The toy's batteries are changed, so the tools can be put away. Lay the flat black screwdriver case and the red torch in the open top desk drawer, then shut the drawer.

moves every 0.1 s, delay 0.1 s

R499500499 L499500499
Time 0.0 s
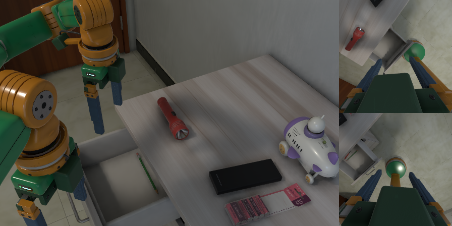C542 R462622322498600501470501404080e437577281 L469631389499600500468499405080e440592424

R498502499 L499501499
R498506499e500506501 L499506500e500506500
R498512499e500513501 L498512500e500513500
R499518500e500519502 L498518500e501521500
R499524500e500523501 L499523499e500523500
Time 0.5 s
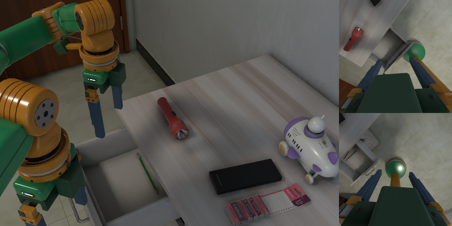C542 R462626322498600501470500404080e437580281 L469634389499600500468499405080e440594424

R499528499e501527500 L499529499e498523501
R499526499e501525500 L499526499e498521501
R498521499e500520500 L498520499e499520500
R498519499e500519501 L498518500e500519500
R498521499e500521501 L498521500e500521500
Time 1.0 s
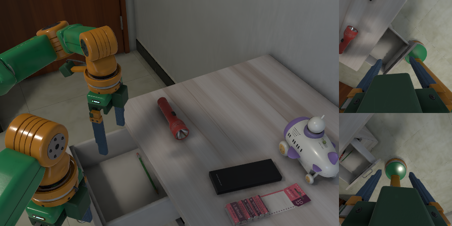C542 R462640322498600501470500404080e437594281 L469648389499600500468499405080e439608425

R499523500e500523501 L499523499e500523500
R499522500e500522501 L499521499e501524499
R499520500e500521501 L499520499e501522499
R499520499e500520501 L499520500e500520500
R499520499e500521501 L499520500e500521500
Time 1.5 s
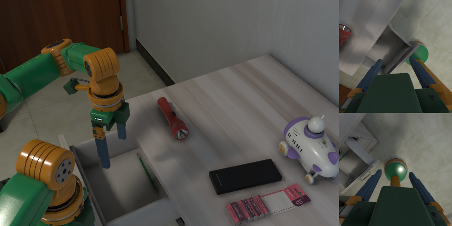C542 R462651322498600501471500404080e437605281 L469660389499600500468499405080e439619425

R499521499e500522501 L499520500e500522500
R498521500e500522501 L499521499e501523500
R498521499e500522501 L499521499e501523499
R499518499e500520501 L498518499e502524499
R499514499e500516502 L498513500e503521498
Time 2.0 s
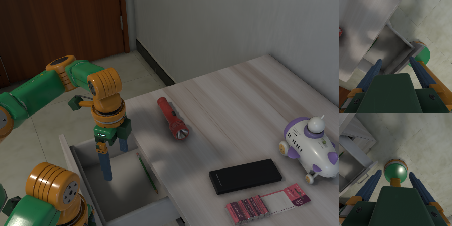C542 R462662322498600501470501404080e437616281 L469670389499600500468499405080e439630425

Re500509502 L499507499e502512500
Le502503499
hold
L499500500
R499501500
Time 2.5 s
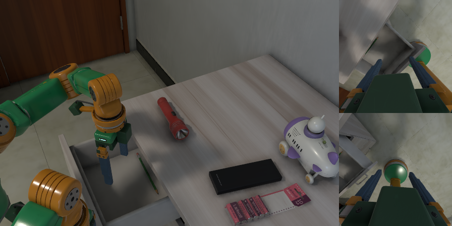C542 R462663322498600501470500404080e437619281 L469672389499600500468499405080e440633424

hold
L503500499500499499500
L508500499500498497500
L516501499499497495500
L523501500498495494500e504499498
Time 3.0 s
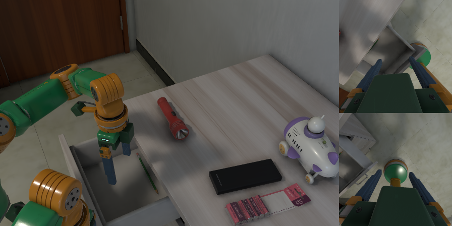C542 R462663322498600501470500404080e437619282 L473672389503600499471500404080e441634424

L531501500498493492500
L538500500498492489500
L542500500498492488500
L543500500499492487500
L543500500499491487500
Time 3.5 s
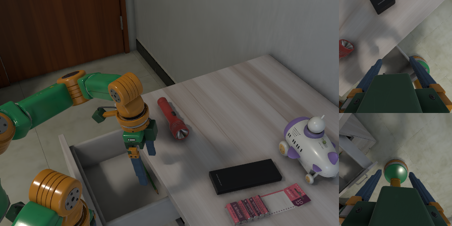C542 R462663322498600501470500404080e437619282 L490673389516599496482499402080e445635421

L543500501499491487500
L543499501500491487500
L544499501500491487497
L543500502500491487500
L542500503501491486500
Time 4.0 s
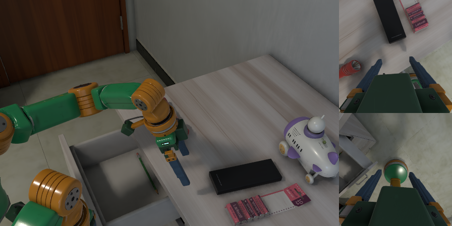C542 R462663322498600501470500404080e437619282 L515674390537593499500500400080e453639413

L541501503502492486500
L542500502502492486500
L542499502502491487500
L541499503502491487500
L537498503502492488500
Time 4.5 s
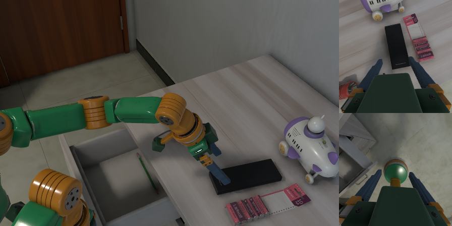C542 R462663322498600501470500404080e437619282 L537674391555583509515501401077e459641403

L532497502502493489500
L524497501502495491500
L517498500501496493500
L510498499
hold
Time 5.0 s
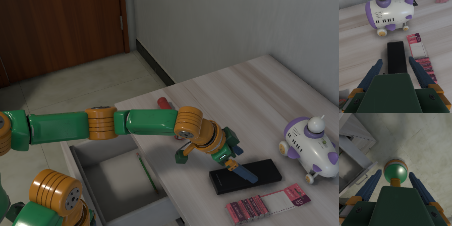C542 R462663322498600501470500404080e437619282 L549674392563576516523500403077e462640396

hold
L499499500501500499500
hold
hold
L499500499
L499502500
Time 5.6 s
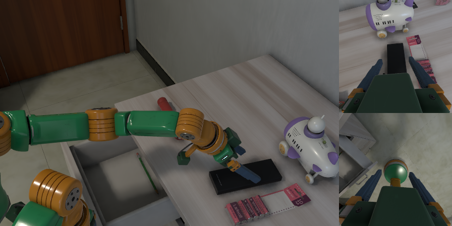C542 R462663322498600501470500404080e437619282 L550674392564575516524501403077e463640395

L500504500
L500505500
L500505500
L500505500
L500504500
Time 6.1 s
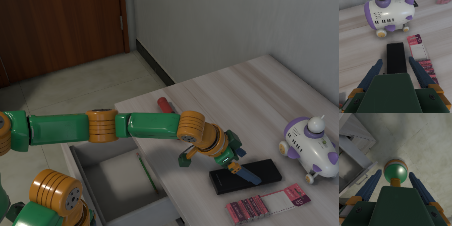C542 R462663322498600501470500404080e437619282 L551676392564575516524501403077e463641395

L500504499
L500504500
L501505500
L501504500
L500504499
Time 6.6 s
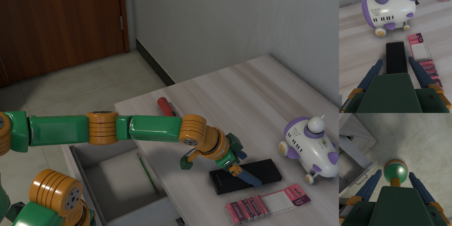C542 R462663322498600501470500404080e437619282 L552679392564575516524501403077e463641393

L499504499
L500505500
L500505500
L500505500
L500504500
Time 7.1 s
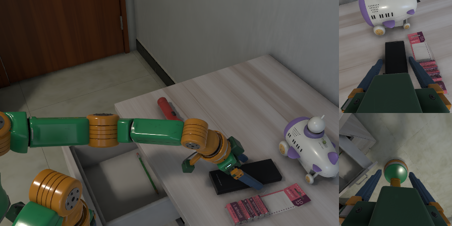C542 R462663322498600501470500404080e437619282 L553682392564575516524501403077e464642392

L499504500
L499503500
hold
L498500500
hold
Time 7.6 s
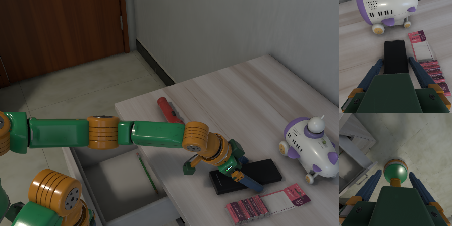C542 R462663322498600501470501404080e437619282 L553684392564575516523501403077e464642391

hold
L498500500500500500460
L498500500500500500460
L498500500500500500460
L498500499500500500490
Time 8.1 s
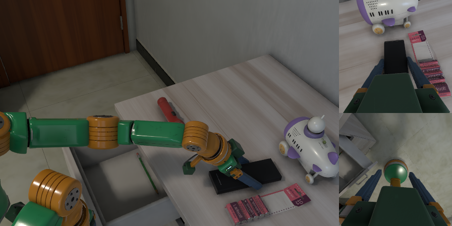C542 R462663322498600501470500404080e437619282 L553684393564575516523500403064e464642391

L498500499500500500490
L498500499500500500490
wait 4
L498497499
L498494499
L497488499
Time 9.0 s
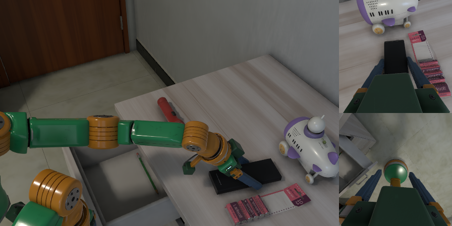C542 R462663322498600501470500404080e437619282 L553683393564575516523501403064e464642391

L495484498
L492481498
L489479498
L483479495500503500500
L478481493500506500500
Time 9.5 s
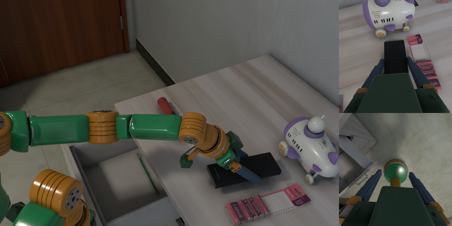C542 R462663322498600501470500404080e437619282 L550675392564575516523500403064e462641396

L473485493500508500500e487501526
L471488493500510501500
L469493494500512501500
L469496496500512501500
L469498498500513501500
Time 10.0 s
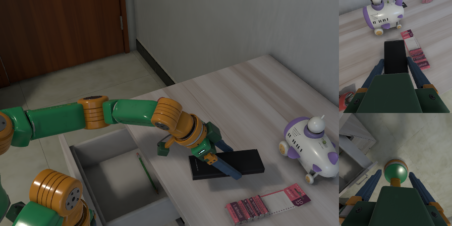C542 R462663322498600501470500404080e437618281 L538669389566575506508501400064e456642408

L469500498500514501500
L469500499500514501500
L468500500500514501500
L468500500500514501500
L468500500500515501500
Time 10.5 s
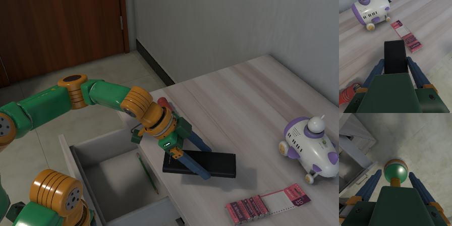C542 R462663322498600501470500404080e437618281 L521669388566575489482501402064e438634425

L468500500500515501500
L468500501500515501500
L469500501500514501500e472469503
L470499502500514501500
L471500502500514500500
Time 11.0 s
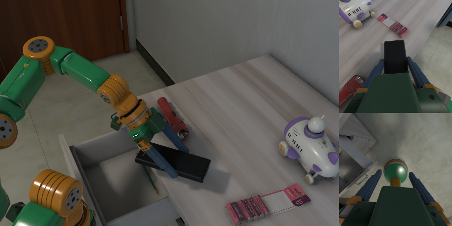C542 R462663322498600501470500404080e437619281 L506669389561575474460501409064e425617429

L471500503500514500500
L472500503500514500500
L473500502500514500500
L473500502500514500500
L472500503500515501500
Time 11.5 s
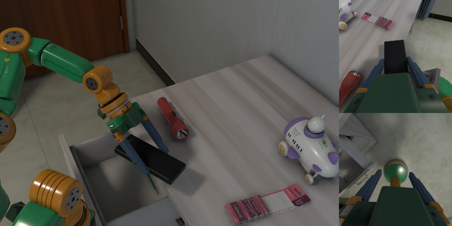C542 R462663322498600501470500404080e437619281 L492670391553575460438501421064e412614430

L471501504500515501500
L471502505500515500500
L471505504501514500500
L472509504501513500500
L477516504500511500500
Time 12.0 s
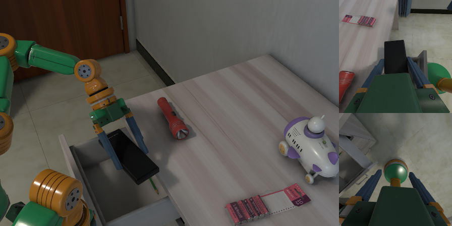C542 R462663322498600501470500404080e437619281 L477671393540575448420501440064e402617430

L482521504500509500500
L486523503501507501500
L489521503501505501500
L491518502501503500500
L493514501501502500500
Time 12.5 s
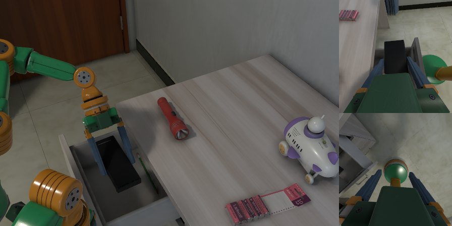C542 R462663322498600501470501404080e437619281 L468681395532575442412500452064e400621430

L494511501501502500500
L496508501
hold
hold
hold
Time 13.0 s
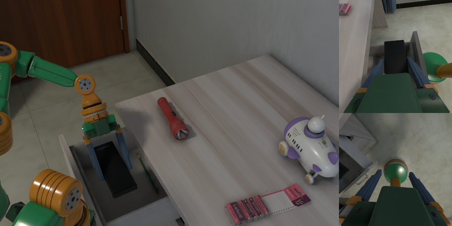C542 R462663322498600501470500404080e437619281 L466687395530575442411501455064e400623430

hold
hold
L498499499
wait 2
L499499500
hold
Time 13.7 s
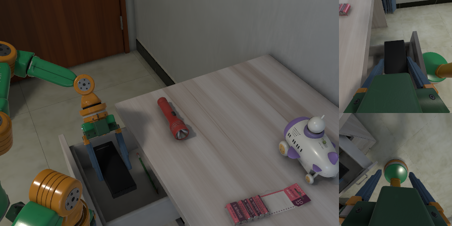C542 R462663322498600501470500404080e437619281 L466687395530575442411501455064e400622430

hold
L499502499
L499505499
L499509499
L499513499
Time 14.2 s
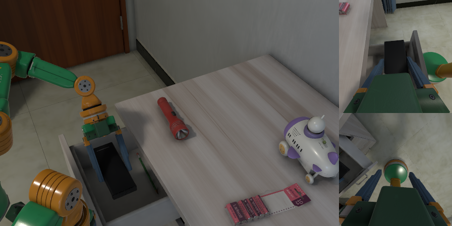C542 R462663322498600501470500404080e437619281 L466689395530575441411501455064e401623431

L500517499
L500519499
L499520499
L499520499
L499520499
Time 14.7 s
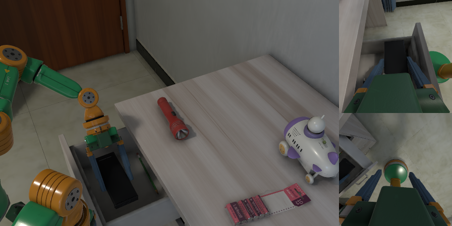C542 R462663322498600501470501404080e437619281 L467699395530575441411501455064e405627432

L499520500
L499520501
L500520500
L500520500
L499521500
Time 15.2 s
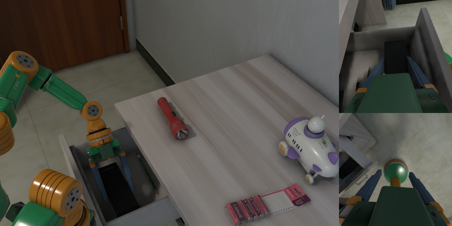C542 R462663322498600501470501404080e437619281 L467711395530575441411501455064e410632432

L499520500
L499519500
L498516500e514507499
L498514500e515503499
L498509500e515500499
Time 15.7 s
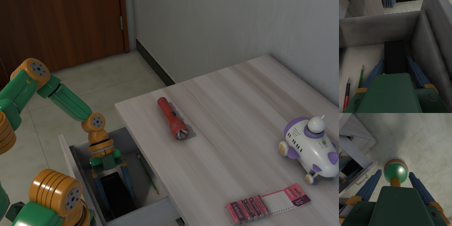C542 R462663322498600501470501404080e437618281 L467719394530575441411501455064e414635432

L498506500e513498499
L498503500e510497500
Le505499500
L499499500
hold
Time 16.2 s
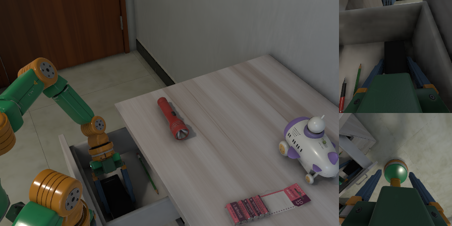C542 R462663322498600501470500404080e437619281 L466722395530575442411501455064e419634431

hold
R499501499
R499502499 L499501499
R499503499 L499502499
R498503499e500503501 L499503500e500505500
R498503499e500504501 L499503500e500506501
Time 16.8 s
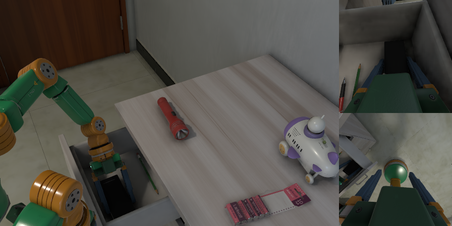C542 R462664322498600501470500404080e437619281 L466723395530575442411501455064e419635431

R499503499 L499503500e500505500
R499503500 L499502499e501504500
R499503500 L499501499e501503500
Le501502500
L499499500
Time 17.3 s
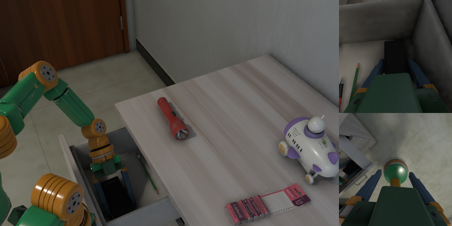C542 R462666322498600501470500404080e437621281 L466725395530575442411501455064e419637431

hold
hold
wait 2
R498501499 L499501500
R498502499 L499502500
R499503499e500503501 L499502499e500503500
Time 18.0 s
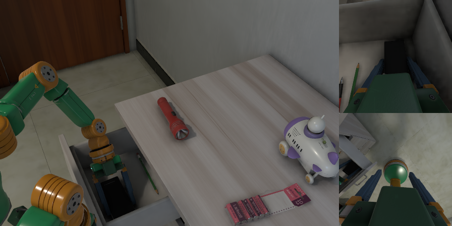C542 R462666322498600501470501404080e437621281 L466725395530575441411501455064e419637431

R499499500e500499502 L499499500e500500500
hold
hold
hold
hold
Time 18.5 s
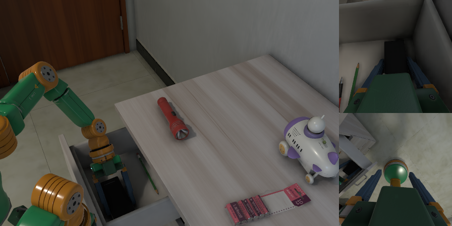C542 R462666322498600501470500404080e437621281 L466725395530575441411501455064e419637431

L499499499500500500514
R499500499 L499499499500500500510
hold
hold
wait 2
L499494499
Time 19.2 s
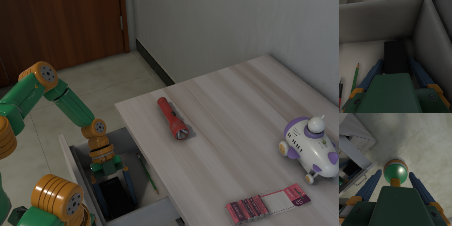C542 R462666322498600501470500404080e437621281 L466725395530575441411501455074e419637431

L499488499
L499482500
L499477500
L500471500
L500466499
